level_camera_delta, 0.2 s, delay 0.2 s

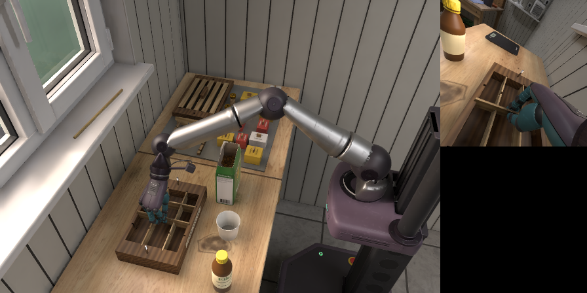R -187 989 707, 10 99 -6, -41 -1 -91, 0, tips 14 38 124, 24 51 126, 6 54 125, -10 43 56, -22 42 51. Base. Camera 1052, 0 69 72, 100 1 0

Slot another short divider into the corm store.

R501512500496501499500t504517494i498495497m499495498r500500500l500500500 B500500500
